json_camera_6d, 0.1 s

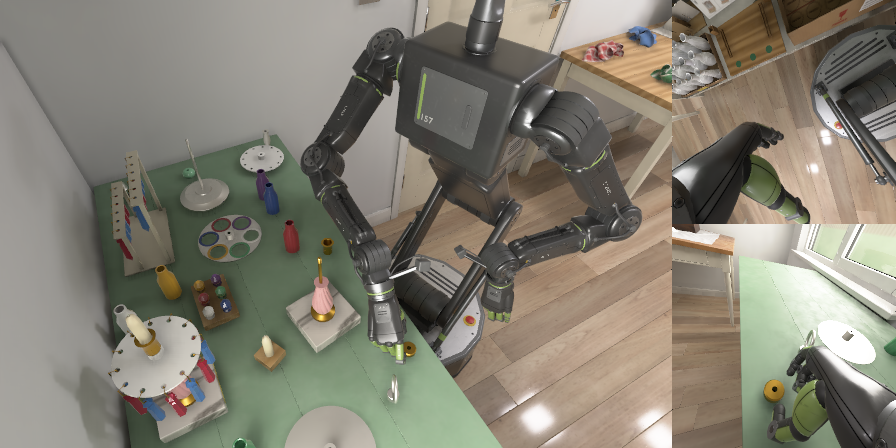R 153 272 905, 38 66 65, -12 73 -67, 27, tips 16 17 107, 16 76 107, 6 43 74, -10 40 66, -22 39 60. L 449 188 1097, 61 6 79, 30 -94 -16, 96, tips 15 12 123, 21 -106 124, 4 -106 125, -13 -107 122, -28 -104 102. Base. Camera 1630, -1 -69 -73
{"right": {"position": [0.153, 0.272, 0.905], "rotation": [0.918, -0.180, -0.354, -0.116, 0.730, -0.674], "gripper": 0.027, "thumb": [0.016, 0.017, 0.107], "index": [0.016, 0.076, 0.107], "middle": [0.006, 0.043, 0.074], "ring": [-0.010, 0.040, 0.066], "little": [-0.022, 0.039, 0.060]}, "left": {"position": [0.449, 0.188, 1.097], "rotation": [-0.735, -0.333, 0.591, 0.299, -0.941, -0.158], "gripper": 0.096, "thumb": [0.015, 0.012, 0.123], "index": [0.021, -0.106, 0.124], "middle": [0.004, -0.106, 0.125], "ring": [-0.013, -0.107, 0.122], "little": [-0.028, -0.104, 0.102]}, "base": [0.000, 0.000, 0.000]}

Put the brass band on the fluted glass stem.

{"right": {"position": [0.157, 0.281, 0.914], "rotation": [0.918, -0.180, -0.354, -0.117, 0.729, -0.674], "gripper": 0.028, "thumb": [0.017, 0.017, 0.107], "index": [0.016, 0.076, 0.108], "middle": [0.006, 0.043, 0.074], "ring": [-0.010, 0.040, 0.066], "little": [-0.021, 0.039, 0.060]}, "left": {"position": [0.449, 0.188, 1.097], "rotation": [-0.735, -0.332, 0.592, 0.299, -0.941, -0.158], "gripper": 0.096, "thumb": [0.015, 0.012, 0.123], "index": [0.021, -0.106, 0.124], "middle": [0.004, -0.106, 0.125], "ring": [-0.013, -0.107, 0.122], "little": [-0.028, -0.104, 0.102]}, "base": [0.000, 0.000, 0.000]}
